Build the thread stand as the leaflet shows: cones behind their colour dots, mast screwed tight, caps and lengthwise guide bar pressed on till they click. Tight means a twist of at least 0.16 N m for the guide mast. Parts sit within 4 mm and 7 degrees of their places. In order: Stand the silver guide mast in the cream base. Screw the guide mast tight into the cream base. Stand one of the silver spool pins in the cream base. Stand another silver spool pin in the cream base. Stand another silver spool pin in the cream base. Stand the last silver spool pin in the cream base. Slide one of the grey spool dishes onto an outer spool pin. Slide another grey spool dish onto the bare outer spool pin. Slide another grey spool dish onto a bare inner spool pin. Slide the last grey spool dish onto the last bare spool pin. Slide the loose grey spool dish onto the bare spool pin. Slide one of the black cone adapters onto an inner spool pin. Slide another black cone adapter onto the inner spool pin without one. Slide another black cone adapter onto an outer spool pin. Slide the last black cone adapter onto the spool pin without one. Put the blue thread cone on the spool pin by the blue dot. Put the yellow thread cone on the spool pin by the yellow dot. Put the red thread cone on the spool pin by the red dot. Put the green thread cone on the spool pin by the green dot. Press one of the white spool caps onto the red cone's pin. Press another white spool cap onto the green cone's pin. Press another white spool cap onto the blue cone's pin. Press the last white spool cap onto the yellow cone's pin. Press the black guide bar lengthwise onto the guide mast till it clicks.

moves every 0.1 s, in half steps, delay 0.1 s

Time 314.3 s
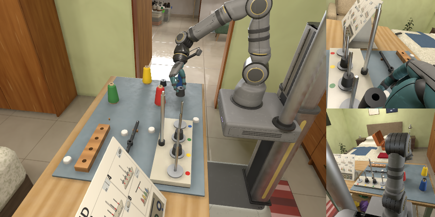C536 R521619447531588464424500435016t512520605i512559605m506538552e589540466

R474482449
R485494471
R492504485498498499500
R497508496
hold
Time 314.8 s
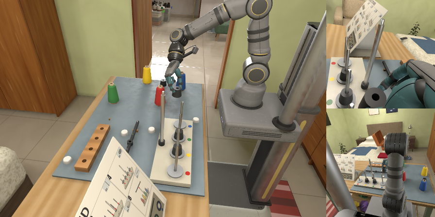C536 R517615439533588465428500431016t512520605i512559605m506538552e588540465

hold
R499512502
hold
hold
R499512502
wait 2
R507514495
R516516486
R525518476
R529520472
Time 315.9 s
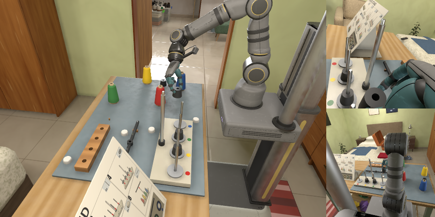C536 R518615438533588465428500431016t512520605i512559605m506538552e588540465

R527524476
R520530481
R512534490
R504536495
R500544500
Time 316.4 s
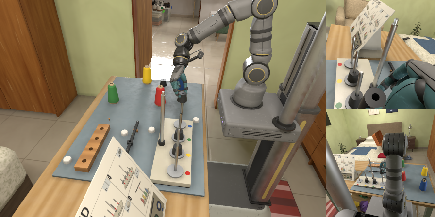C536 R523618434533588465428500431016t512520605i512559605m506538552e591539464

R500552500
R499568502
R499584502
R499602502
R499614502
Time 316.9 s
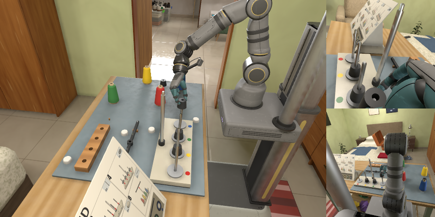C536 R523627433533588465428500431016t512520605i512559605m506538552e586541465

R499614502
R499604502
R499584502
R500564500t500509498i501491498
R500544500t500503500i500497500
